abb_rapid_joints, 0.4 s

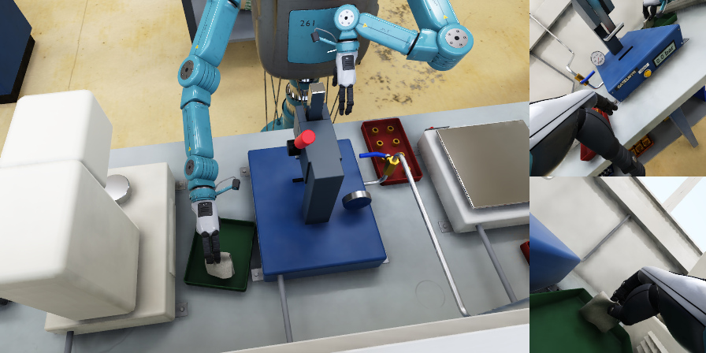R joints 57 31 -42 44 8 -3 42, 764 -379 944, 68 -1 -73, 73 0 68, 0, tips 16 41 123, 21 56 125, 4 55 124. L joints 79 16 -92 139 40 -115 112, 325 30 974, 0 0 -100, -100 0 0, 96, tips 15 12 123, 21 -106 124, 4 -106 125. Torso joints 327. Camera 1044 -278 1776, -51 5 -86, 13 99 -2
T_ROB_R: MoveAbsJ [57.4,31.0,-42.3,43.9,8.3,-2.9,42.2], vmax, fine, tool0;
T_ROB_R: g_MoveTo 0.0;
T_ROB_R: Set_thumb [15.8,40.9,123.1];
T_ROB_R: Set_index [20.9,55.7,124.9];
T_ROB_R: Set_middle [4.3,55.4,124.5];
T_ROB_L: MoveAbsJ [79.4,15.6,-91.9,138.6,40.0,-115.3,112.1], vmax, fine, tool0;
T_ROB_L: g_MoveTo 96.0;
T_ROB_L: Set_thumb [15.2,12.0,123.1];
T_ROB_L: Set_index [21.2,-105.7,124.2];
T_ROB_L: Set_middle [4.1,-106.2,125.3];
Set_torso [327.0];

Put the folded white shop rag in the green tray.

T_ROB_R: MoveAbsJ [49.8,35.6,-39.0,56.4,8.3,-8.9,42.8], vmax, fine, tool0;
T_ROB_R: Set_thumb [15.8,48.0,120.8];
T_ROB_R: Set_index [20.1,49.0,122.9];
T_ROB_R: Set_middle [4.4,53.2,123.6];
T_ROB_L: MoveAbsJ [79.4,15.5,-92.0,138.6,40.0,-115.4,112.1], vmax, fine, tool0;
